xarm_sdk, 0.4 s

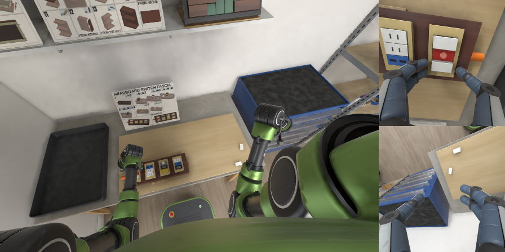R 339 -463 379, 16 -19 -97, 25 96 -14, 70, tips 0 -44 145, 12 43 147, -12 43 146. L 424 255 76, -2 -1 -100, -3 100 -1, 55, tips 0 37 146, 12 -35 147, -12 -35 147. Base. Head -14 59. Camera 98 -17 1010, 50 -12 -86, -24 -97 0
right.set_servo_cartesian([338.5, -462.7, 379.2, -171.5, 11.4, 166.8])
right.set_gripper_position(473)
right.move_thumb(0.0, -43.9, 145.1)
right.move_index(11.5, 43.3, 146.7)
right.move_middle(-11.5, 43.4, 146.4)
left.set_servo_cartesian([423.9, 254.6, 75.7, -179.5, -1.1, -178.3])
left.set_gripper_position(369)
left.move_thumb(0.0, 36.6, 145.5)
left.move_index(11.5, -35.3, 147.0)
left.move_middle(-11.5, -35.4, 147.1)
base.move(0.0, 0.0, 0.0)
head.move(-13.9, 58.9)

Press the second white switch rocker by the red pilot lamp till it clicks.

right.set_servo_cartesian([338.4, -462.7, 379.2, -171.5, 11.4, 166.8])
right.move_thumb(0.0, -44.6, 145.3)
right.move_index(11.5, 43.2, 146.8)
right.move_middle(-11.5, 42.8, 146.7)
left.set_servo_cartesian([422.6, 235.2, 89.2, -176.2, -0.5, -179.2])
left.set_gripper_position(375)
left.move_thumb(0.0, 36.9, 145.5)
left.move_index(11.5, -36.2, 147.1)
left.move_middle(-11.5, -35.8, 147.1)
base.move(0.0, -0.2, 0.0)
head.move(-13.7, 59.0)
